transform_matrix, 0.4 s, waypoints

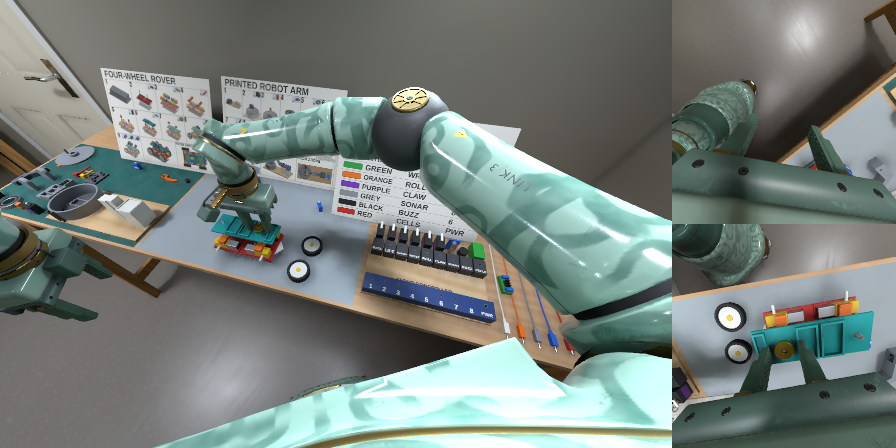R 495 83 115, 0 0 -100, 42 91 0, 36. L 383 366 144, 0 0 -100, 100 4 0, 69. Base. Camera 133 -18 536, 60 -15 -78, -24 -97 0
right matrix: -0.908 0.419 0.003 0.495 0.419 0.908 0.002 0.083 -0.002 0.003 -1.000 0.115; gripper: 0.036
left matrix: -0.037 0.999 0.002 0.383 0.999 0.037 -0.001 0.366 -0.001 0.002 -1.000 0.144; gripper: 0.069
base: 0.000 0.000 0.000

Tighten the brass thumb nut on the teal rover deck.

right matrix: -0.923 -0.385 0.000 0.494 -0.385 0.923 0.003 0.082 -0.002 0.003 -1.000 0.116; gripper: 0.016
left matrix: -0.037 0.999 0.002 0.383 0.999 0.037 0.000 0.366 0.000 0.002 -1.000 0.144
